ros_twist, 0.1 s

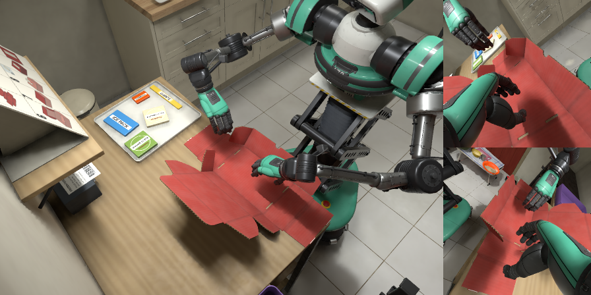R 499 -187 953, -1 -10 -99, 2 99 -10, 65, tips 18 12 126, 22 98 125, 4 86 125, -12 86 122, -25 82 110. L 495 69 887, 1 -1 -100, 0 100 -1, 39, tips 16 -29 123, 20 -79 126, 4 -87 125, -13 -89 121, -28 -91 109. Base. Camera 959 391 1785, -38 -47 -80, -75 66 -3

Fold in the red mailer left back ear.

right_twist: {linear: {x: 0.032, y: 0.164, z: -0.010}, angular: {x: 0.14, y: 0.01, z: 0.05}}
right_gripper: {position: 0.082}
right_thumb: {thumb_x: 0.000, thumb_y: 0.000, thumb_z: 0.000}
right_index: {index_x: 0.000, index_y: 0.000, index_z: 0.000}
right_middle: {middle_x: -0.002, middle_y: 0.044, middle_z: -0.001}
right_ring: {ring_x: 0.000, ring_y: 0.000, ring_z: 0.000}
right_little: {little_x: 0.000, little_y: 0.000, little_z: 0.000}
left_twist: {linear: {x: -0.008, y: 0.233, z: 0.025}, angular: {x: 0.01, y: 0.02, z: 0.26}}
left_gripper: {position: 0.064}
left_thumb: {thumb_x: -0.011, thumb_y: 0.166, thumb_z: 0.021}
left_index: {index_x: 0.004, index_y: -0.081, index_z: 0.005}
left_middle: {middle_x: 0.000, middle_y: -0.037, middle_z: 0.003}
left_ring: {ring_x: 0.000, ring_y: 0.000, ring_z: 0.000}
left_little: {little_x: 0.000, little_y: 0.000, little_z: 0.000}
cmd_vel: {linear: {x: 0.000, y: 0.000}, angular: {z: 0.00}}
